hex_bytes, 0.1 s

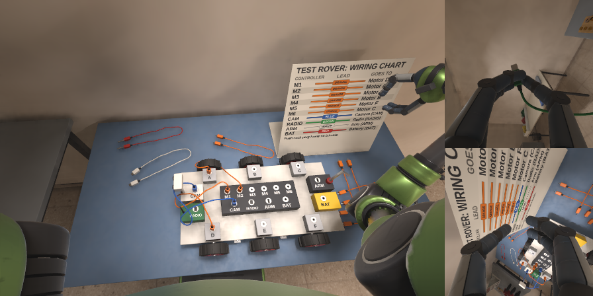R 492 480 444, -24 89 38, 42 45 -79, 24, tips 0 -22 145, 12 20 147, -12 20 146. L -991 118 -171, -98 7 -17, 5 99 9, 1, tips 0 13 145, 12 3 143, -12 -14 146. Base. Head -1 60. Camera 1647, 0 87 50, 100 0 0

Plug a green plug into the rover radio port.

800800800800800800CEB800800800800800800800800800800800800800800800FFF8008008008008008008008008007FB6C47CA800800
